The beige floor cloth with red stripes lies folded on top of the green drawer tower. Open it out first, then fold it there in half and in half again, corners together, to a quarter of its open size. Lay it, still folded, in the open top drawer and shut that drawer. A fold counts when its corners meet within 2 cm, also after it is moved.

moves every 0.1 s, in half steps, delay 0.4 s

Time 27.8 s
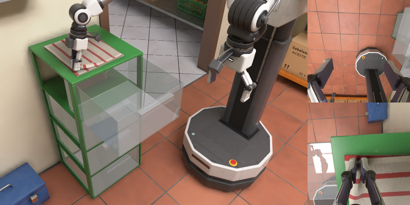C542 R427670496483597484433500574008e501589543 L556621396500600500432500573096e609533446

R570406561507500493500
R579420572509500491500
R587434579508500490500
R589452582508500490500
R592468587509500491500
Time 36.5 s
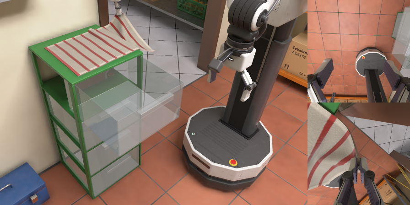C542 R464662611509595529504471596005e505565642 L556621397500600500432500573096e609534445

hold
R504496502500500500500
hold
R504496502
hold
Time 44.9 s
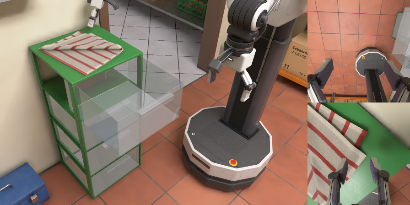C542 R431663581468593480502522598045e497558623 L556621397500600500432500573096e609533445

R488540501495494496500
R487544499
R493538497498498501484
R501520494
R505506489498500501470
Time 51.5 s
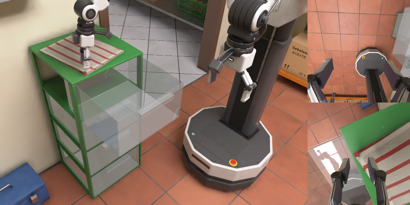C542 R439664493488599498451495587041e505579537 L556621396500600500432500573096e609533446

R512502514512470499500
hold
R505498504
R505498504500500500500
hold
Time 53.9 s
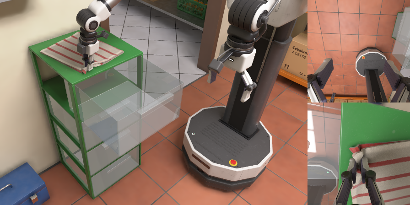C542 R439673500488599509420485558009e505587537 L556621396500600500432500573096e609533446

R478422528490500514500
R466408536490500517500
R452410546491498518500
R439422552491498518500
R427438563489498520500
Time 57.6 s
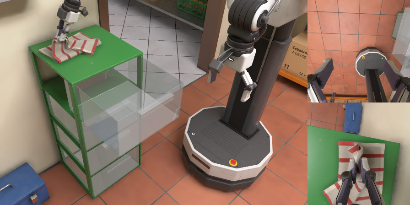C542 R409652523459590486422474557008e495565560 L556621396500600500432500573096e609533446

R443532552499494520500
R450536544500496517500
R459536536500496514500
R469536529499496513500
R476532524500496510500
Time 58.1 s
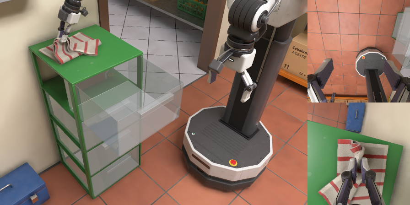C542 R406656526458590486419470551008e493571561 L556621396500600500432500573096e609533446

R489518515500498507500
R499506506
hold
hold
hold
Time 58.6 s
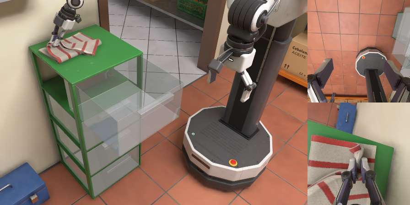C542 R396665533450585484421462548008e492585564 L556621396500600500432500573096e609533446

R501500504496504501500
R496504508493508500513
R491500511491508501500
R488492514492506503521
R482482520494506502500
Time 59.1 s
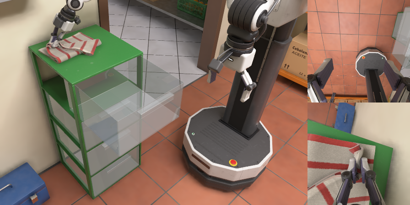C542 R395666534449585484421462548008e492586564 L556621396500600500432500573096e609533446

R484476523
R497466519499502498500
R515458514500502497500
R532452504500504493504
R564452490503508481500
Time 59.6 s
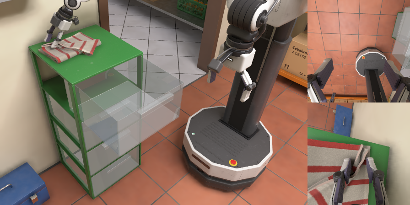C542 R391666536448583482425465555032e492594566 L556621396500600500432500573096e609533446

R587458478508516470504
R604472474514524468500
R608492476519532472504
R608510481526538477500
R605520486529540482503
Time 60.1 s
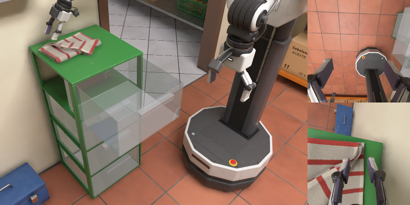C542 R394657538453587484424470558036e491579568 L556621396500600500432500573096e609533446

R600526489530540487500
R594528491528538491500
R579524494524532493500
R558516496518524495500
R530508498509514496500
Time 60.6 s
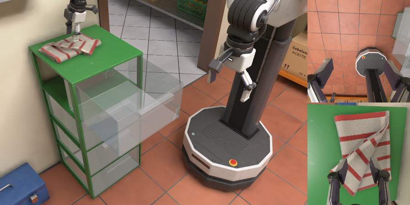C542 R420656532472595510437474573047e496562558 L556621396500600500432500573096e609533446

R513504501503506498503
hold
hold
hold
hold
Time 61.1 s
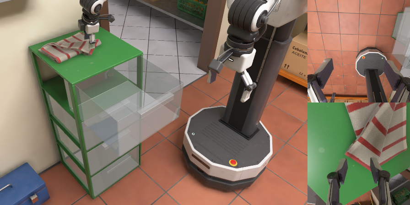C542 R437661530482593532454463581047e501563548 L556621396500600500432500573096e609533446

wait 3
R501498502
hold
hold
R504502502
R503524498500496500500
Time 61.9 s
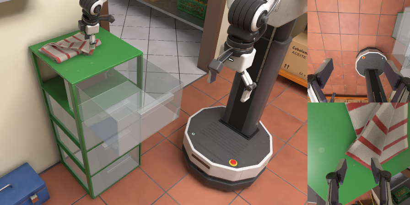C542 R437661531482593532454463581050e501564548 L556621396500600500432500573096e609533446

R502546496500492500500
R502554496
R500544497500496503482
R499526506
R496508512498498501468
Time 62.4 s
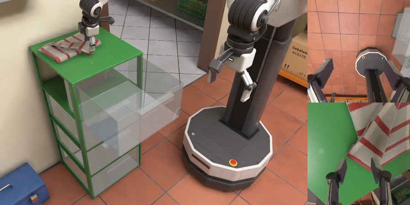C542 R436666530482593532452463580050e500568547 L556621396500600500432500573096e609533446

R495502518
R494502516500500500490
R498500511500500500493
R501494504500500500495
R502490503
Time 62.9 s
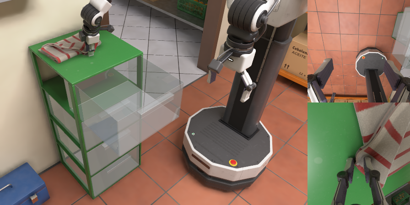C542 R435673531481593531451463579014e499573547 L556621396500600500432500573096e609533446

R502486503
R502468503
R501452504500500500490
R501460504
hold
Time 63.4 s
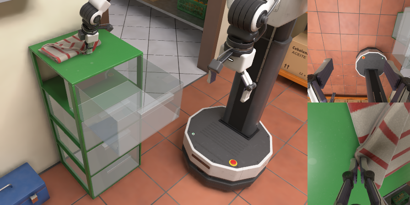C542 R434673533481593531451463579005e499573548 L556621396500600500432500573096e609533446

R503496500
hold
hold
hold
R499474516497506502500
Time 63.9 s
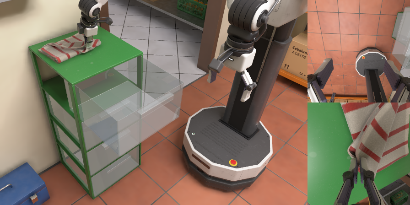C542 R434666533481593531451463579004e499568549 L556621396500600500432500573096e609533446

R490450534494512502500
R479438561491516501500
R470444587488518501500
R461464605488520501500
R456486611488520501500
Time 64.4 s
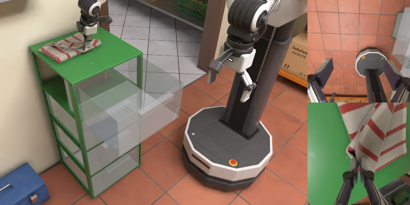C542 R433663535481593530453464581004e499566550 L556621396500600500432500573096e609533446

R458516605491518501500
R465538593492518503500
R476548568494514502500
R487544541497508502500
R497528519
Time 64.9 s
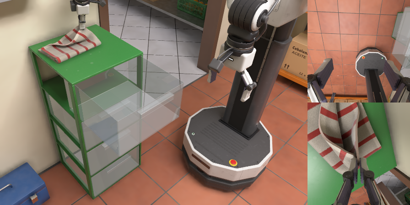C542 R423654559485596523467473591004e494558570 L556621397500600500432500573096e609533446

hold
hold
hold
hold
hold
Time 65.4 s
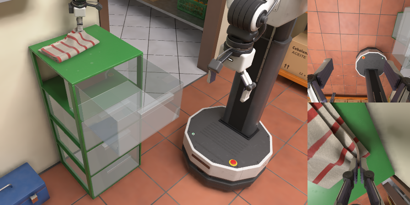C542 R417664572486597521475476594004e490569579 L555621396500600500432500573096e609533446

hold
hold
R504496499500502500500
hold
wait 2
R507508503498500501500
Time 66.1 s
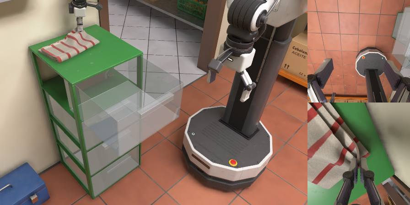C542 R418664572486597521475476594004e490569579 L555621396500600500432500573096e609533446

R512518506497498500518
R509512513
R503494518500500500521
R499466513497500502500
R497446500493498505509
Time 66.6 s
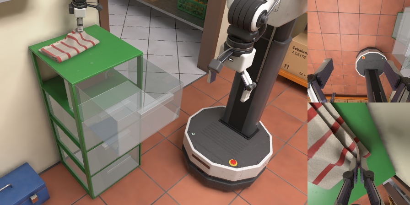C542 R418667572487597520475477594006e490570579 L556621396500600500432500573096e609533446

R488448469479490512500
R475466439466484521508
R456486423458480524500
R441502422458480524504
R430514427460480523500
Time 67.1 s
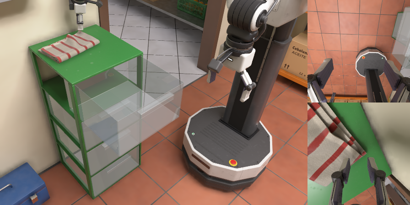C542 R417660573484598516474481594036e490565583 L555621397500600500432500573096e609533446

R428518435464482522500
R440516449469486519500
R458510461476490514500
R481504477485494510500
R498498490493496507503
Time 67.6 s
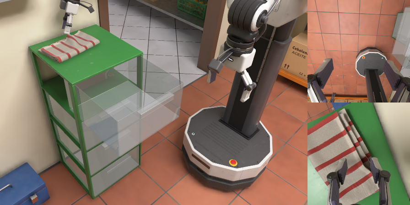C542 R401661553465591476458508590048e489574581 L555621396500600500432500573096e609533446

hold
R507496500498500501500
R507498500
hold
hold
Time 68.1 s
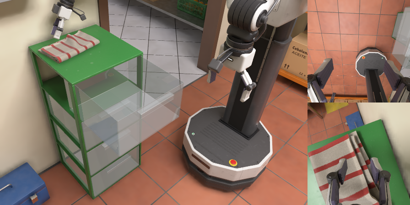C542 R394662548461585464452515587051e489586579 L556621396500600500432500573096e609533446

hold
hold
hold
R508494501
hold
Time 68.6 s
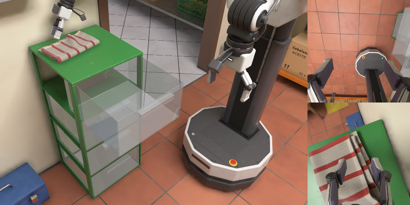C542 R394663548461585464453515587051e489586579 L555621396500600500432500573096e609533446

hold
R508496501
hold
hold
R504514499501500502500
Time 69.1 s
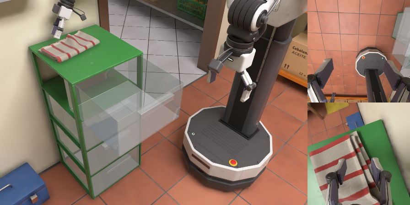C542 R395662548461584464453515587051e489585579 L556621396500600500432500573096e609533446

R503530498
R504536499500500503500
R504528499500502503481
R511514495
R518502487500500500465
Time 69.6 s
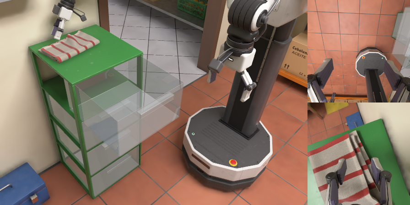C542 R395665548460584464453515587051e489586579 L556621396500600500432500573096e609533446

R520492483
R519492485500500500492
R514490488500500500493
R509490496
R507488500
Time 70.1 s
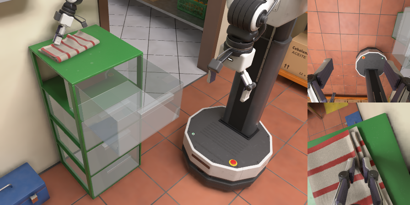C542 R396670545460584464453514587015e489591577 L556621396500600500432500573096e609533446

R505488504
R500490507
R492494510
R489496512
R491496511
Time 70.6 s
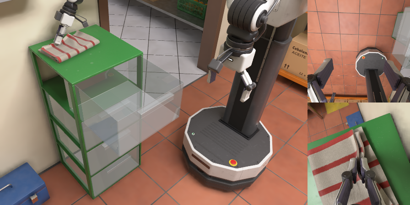C542 R397669544460584464453514587007e489588576 L555621396500600500432500573096e609533446

R499496508
hold
hold
hold
hold
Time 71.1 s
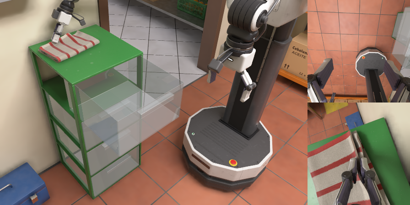C542 R393668546460584464453514587007e490597577 L555621396500600500432500573096e609533446

hold
R511494502
hold
R513494501
R511496502
hold
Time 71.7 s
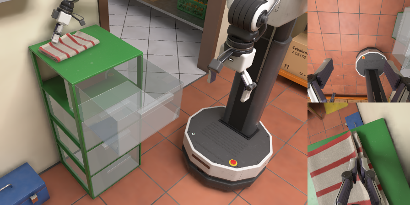C542 R393668546460584464453514587007e490600577 L556621396500600500432500573096e609533446

hold
R506496508510502508515
R503494515517504515537
R503490518523506518500
R505492521524506517520
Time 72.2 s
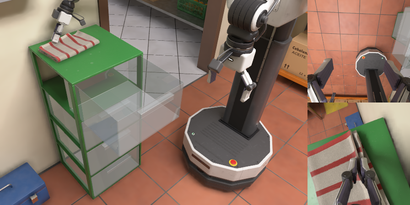C542 R393668546460584464453514587007e490597577 L556621396500600500432500573096e609533446

R518494526520504508500
R535496536518504497500
R545496544516504491500
R546494546515504490500
R546496546514506488500
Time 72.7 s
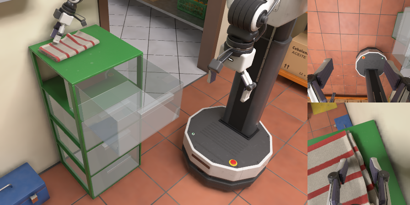C542 R393668551449583479455495589045e489582576 L556621396500600500432500573096e609533446

R546496546512506489503
R548496547511506488500
R548494545509510484500
R547482533499524484500
R547470518488538486504
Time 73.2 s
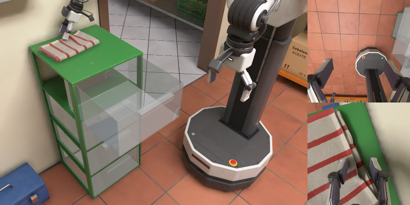C542 R402667560453588490457487590045e489571581 L556621397500600500432500573096e609533446

R542466507476546487500
R536472499472550488505
R533480494471550486500
R529488492470548485506
R529494492468548486500
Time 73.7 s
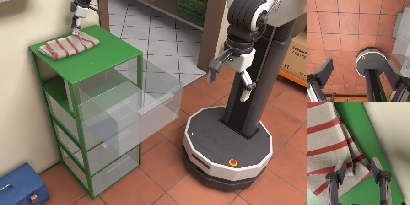C542 R413664569463593497471491595053e490562590 L555621396500600500432500573096e609533446

R527498493468548486506
R527498493465546485500
R526498492465546485506
R526500492468544486500
R523500491469542487500
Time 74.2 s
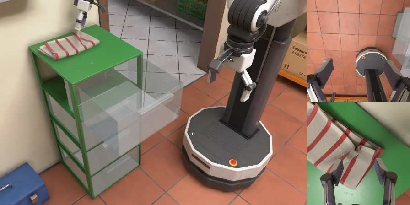C542 R420661567470595487514518597064e492557597 L556621396500600500432500573096e609533446

R517498496480526492500
hold
R507496500
R504496499500500500500
hold
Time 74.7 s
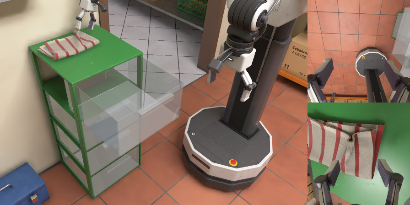C542 R426662565473591469556541572076e493557605 L556621396500600500432500573096e609533446

R506496501
hold
hold
R491478497512484511492
R477464492524466520485
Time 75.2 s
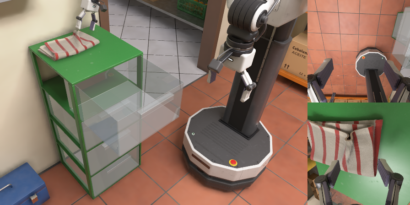C542 R426662565474591468558541570076e493557606 L556621396500600500432500573096e609533446

R468460486530458525500
R466470482530458525495
R462480480530458525500
R458490478530456525496
R454498476529456528500
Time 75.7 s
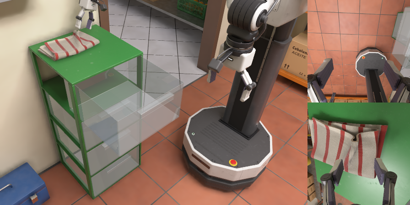C542 R422657564470592474542538582061e493554602 L556621397500600500432500573096e609533446

R452504473529458528496
R449508469530458525500
R446512467530458525497
R435518463528460527500
R428524460526462526500
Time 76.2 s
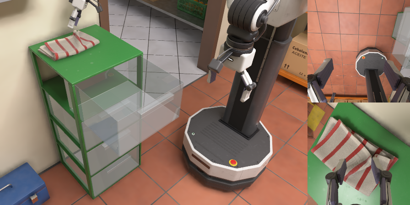C542 R411655558457589484500518598049e492557588 L555621396500600500432500573096e609533446

R436524464521470520500
R452518473515478514500
R476508483507488510500
R495500493
hold
